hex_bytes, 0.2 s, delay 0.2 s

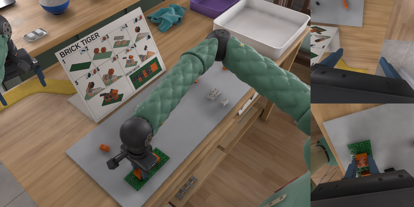R -62 796 429, 0 100 0, -75 0 66, 31. L -402 563 570, 0 100 0, -76 0 -64, 110. Camera 829, -1 74 67, 100 2 0

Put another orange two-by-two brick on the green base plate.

7F07F27F67F77EA81AD69802804800800800800000
